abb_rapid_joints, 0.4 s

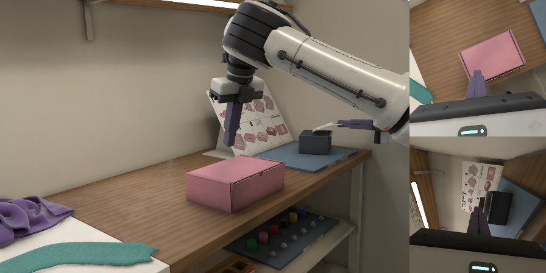R joints -11 48 34 89 117 -38 25, 545 -559 127, 98 20 -1, -1 1 -100, 0. L joints 120 20 -108 78 107 -76 39, 577 76 177, 29 -8 -95, -27 -96 0, 0. Torso joints 307. Base. Camera -17 806 380, 67 -72 -20, -74 -67 -4
T_ROB_R: MoveAbsJ [-10.6,47.5,34.2,88.9,116.6,-38.0,24.7], vmax, fine, tool0;
T_ROB_R: g_MoveTo 0.2;
T_ROB_L: MoveAbsJ [119.8,20.1,-107.5,78.4,107.5,-76.0,39.4], vmax, fine, tool0;
T_ROB_L: g_MoveTo 0.0;
Set_torso [307.2];
Set_base [0.0,0.0,0.0];

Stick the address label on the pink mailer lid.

T_ROB_R: MoveAbsJ [-23.9,54.9,35.6,103.0,109.1,-23.5,42.8], vmax, fine, tool0;
T_ROB_R: g_MoveTo 0.4;
T_ROB_L: MoveAbsJ [119.9,20.0,-107.4,78.2,107.6,-76.2,39.3], vmax, fine, tool0;
T_ROB_L: g_MoveTo 0.5;
Set_torso [305.6];
